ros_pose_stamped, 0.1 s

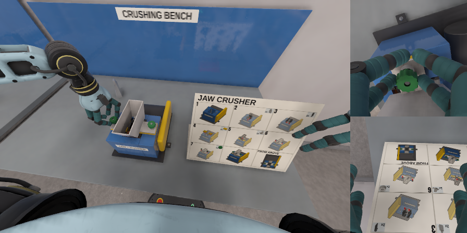R 284 -368 271, 0 0 -100, 0 100 0, 112, tips 19 -66 131, 19 66 131, -19 66 131, -19 -66 131. L 373 282 185, 0 0 -100, 94 -33 0, 1, tips 19 11 127, 19 -6 126, -19 -22 131, -19 18 130. Camera 126 7 542, 60 5 -79, 9 -100 0
right_pose: {position: {x: 0.2835, y: -0.3677, z: 0.2712}, orientation: {x: 0.000, y: -1.000, z: 0.000, w: 0.001}}
right_gripper: {position: 0.1117}
right_thumb: {thumb_x: 0.0186, thumb_y: -0.0659, thumb_z: 0.1311}
right_index: {index_x: 0.0186, index_y: 0.0657, index_z: 0.1312}
right_middle: {middle_x: -0.0186, middle_y: 0.0657, middle_z: 0.1312}
right_ring: {ring_x: -0.0186, ring_y: -0.0657, ring_z: 0.1312}
left_pose: {position: {x: 0.3727, y: 0.2821, z: 0.1849}, orientation: {x: -0.817, y: -0.577, z: -0.001, w: 0.000}}
left_gripper: {position: 0.0015}
left_thumb: {thumb_x: 0.0186, thumb_y: 0.0114, thumb_z: 0.1273}
left_index: {index_x: 0.0186, index_y: -0.0063, index_z: 0.1258}
left_middle: {middle_x: -0.0186, middle_y: -0.0216, middle_z: 0.1308}
left_ring: {ring_x: -0.0186, ring_y: 0.0182, ring_z: 0.1300}

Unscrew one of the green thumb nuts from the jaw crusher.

right_pose: {position: {x: 0.2836, y: -0.3680, z: 0.2710}, orientation: {x: 0.000, y: -1.000, z: 0.000, w: 0.001}}
right_thumb: {thumb_x: 0.0186, thumb_y: -0.0658, thumb_z: 0.1312}
left_pose: {position: {x: 0.3636, y: 0.2826, z: 0.1854}, orientation: {x: -0.674, y: -0.739, z: -0.001, w: 0.001}}
left_gripper: {position: 0.0012}
left_thumb: {thumb_x: 0.0186, thumb_y: 0.0115, thumb_z: 0.1280}
left_index: {index_x: 0.0186, index_y: -0.0062, index_z: 0.1257}
left_middle: {middle_x: -0.0186, middle_y: -0.0033, middle_z: 0.1241}
left_ring: {ring_x: -0.0186, ring_y: 0.0045, ring_z: 0.1248}
